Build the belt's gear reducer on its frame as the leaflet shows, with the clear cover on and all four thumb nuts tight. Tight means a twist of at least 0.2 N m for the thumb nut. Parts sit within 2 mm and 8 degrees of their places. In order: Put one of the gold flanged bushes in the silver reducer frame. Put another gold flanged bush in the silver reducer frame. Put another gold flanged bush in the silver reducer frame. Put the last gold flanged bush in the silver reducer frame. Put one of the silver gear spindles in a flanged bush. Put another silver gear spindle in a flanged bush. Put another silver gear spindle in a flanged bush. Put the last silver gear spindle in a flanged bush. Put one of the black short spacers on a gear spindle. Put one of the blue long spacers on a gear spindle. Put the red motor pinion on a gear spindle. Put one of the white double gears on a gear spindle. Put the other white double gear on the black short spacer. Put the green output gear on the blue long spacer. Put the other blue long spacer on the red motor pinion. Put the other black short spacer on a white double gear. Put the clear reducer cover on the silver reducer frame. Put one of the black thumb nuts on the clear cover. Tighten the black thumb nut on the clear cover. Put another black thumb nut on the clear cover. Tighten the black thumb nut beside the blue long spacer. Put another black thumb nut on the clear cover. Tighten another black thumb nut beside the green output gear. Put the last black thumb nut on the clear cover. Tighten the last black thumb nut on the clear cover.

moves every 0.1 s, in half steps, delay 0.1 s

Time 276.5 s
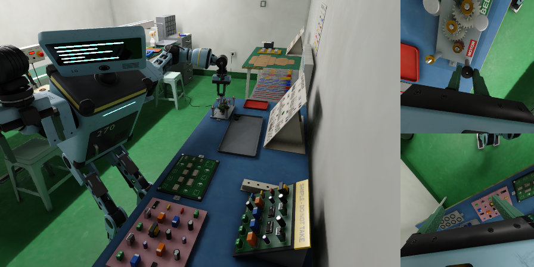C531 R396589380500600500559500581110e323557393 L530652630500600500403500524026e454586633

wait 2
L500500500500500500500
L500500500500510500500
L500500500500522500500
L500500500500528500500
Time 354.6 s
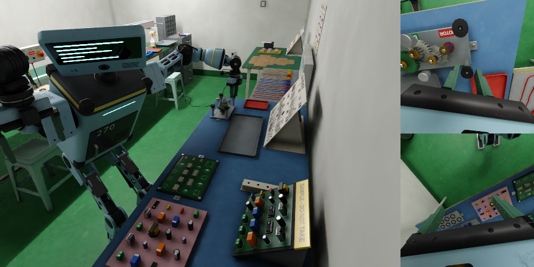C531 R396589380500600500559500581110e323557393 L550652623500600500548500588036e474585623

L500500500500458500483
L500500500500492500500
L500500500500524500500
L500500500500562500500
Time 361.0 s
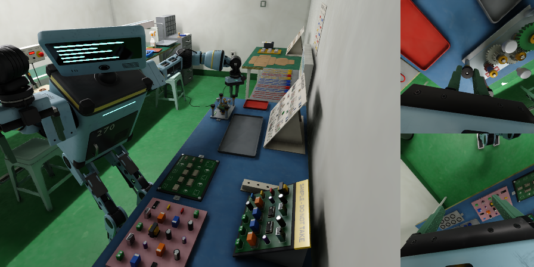C531 R396589380500600500559500581110e323557393 L550653623500600500401500483026e473591625

L500500500500558498500
L500500500500552500500
L502500500500550500500e498512502
L502500500500548500500
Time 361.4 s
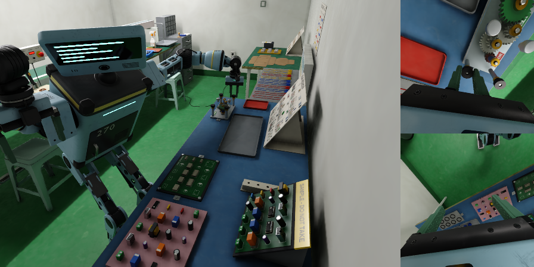C531 R396589380500600500559500581110e323557393 L550653623500600500403500525026e473592625

L500500500500538500500
L500500500500494500500
hold
hold
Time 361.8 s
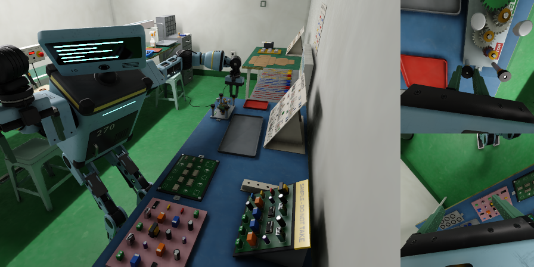C531 R396589380500600500559500581110e323557393 L550653623500600500407500536025e473592625

hold
hold
L500500500500510500500
L500500500500522500500
L500500500500528500500
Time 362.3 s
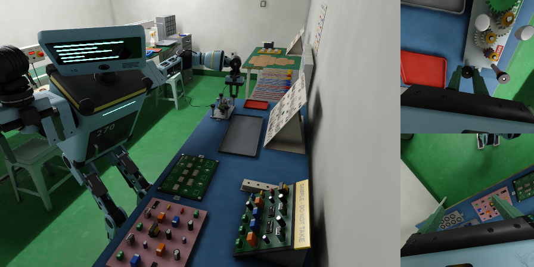C531 R396589380500600500559500581110e323557393 L550653623500600500408500540025e473592625

L500500500500528500500
L500500500500516500500
L500500500500506500500
hold
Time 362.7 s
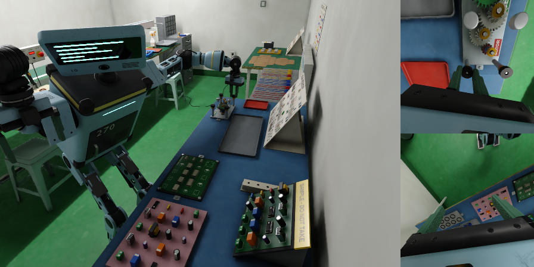C531 R396589380500600500559500581110e323557393 L550653623500600500415500553024e473592625

hold
L500500500500502500514
L500500500500502500508
hold
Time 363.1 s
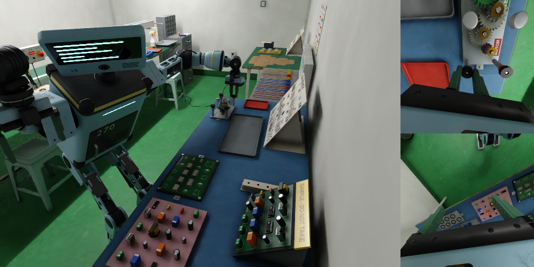C531 R396589380500600500559500581110e323557393 L550653623500600500416500554036e473592625

hold
L500496498
L500488500
L500470500
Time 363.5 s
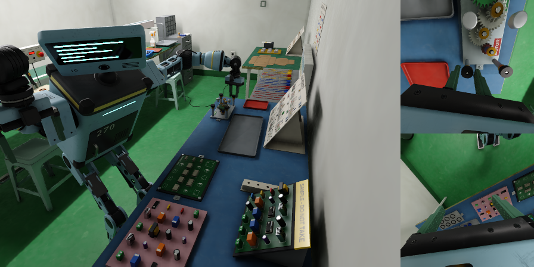C531 R396589380500600500559500581110e323557393 L550652623500600500416500554032e473592625

L498452500
L489436495500500500504
L479424488e483484508
L462424480500500500516e471470511
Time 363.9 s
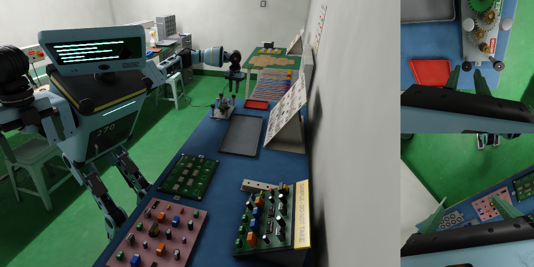C531 R396589380500600500559500581110e323557393 L548640622500600500416500554036e471589626

L444434470e453458515
L434444463500500502512
L429450461
L434460465498500500507
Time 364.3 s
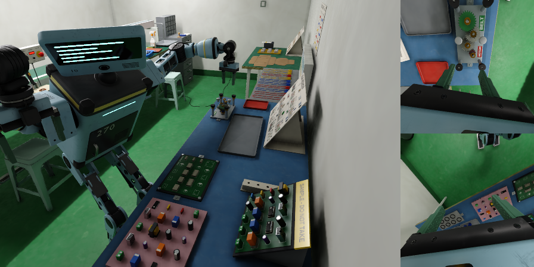C531 R396589380500600500559500581110e323557393 L536626615500600501416500554060e459580629

L442466470
L457474476500500502503
L472484485
L485492492
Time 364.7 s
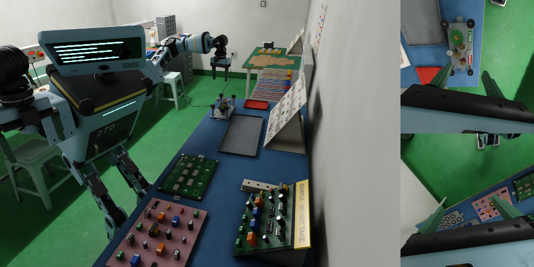C531 R396589380500600500559500581110e323557393 L525619609500600501416500554070e451576630

hold
hold
hold
hold
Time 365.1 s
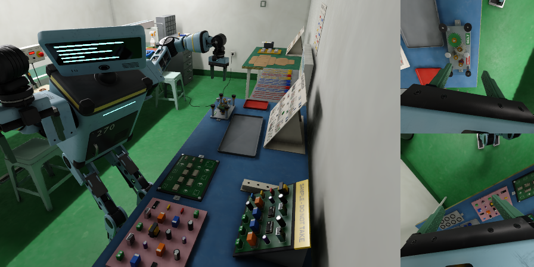C531 R396589380500600500559500581110e323557393 L524619608500600501416500554070e451575630

hold
hold
hold
hold
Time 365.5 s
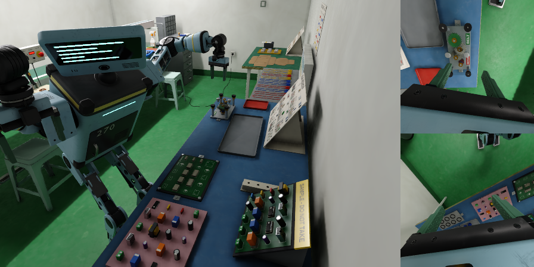C531 R396589380500600500559500581110e323557393 L524619608500600501416499554070e451575630

hold
hold
hold
hold
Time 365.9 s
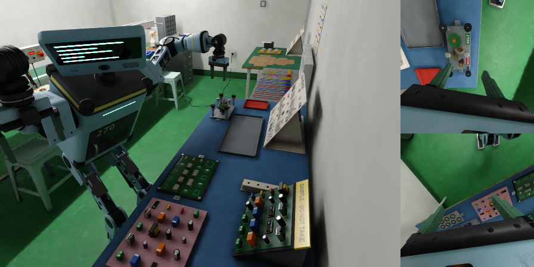C531 R396589380500600500559500581110e323557393 L524619608500600501416499554070e451575630

done
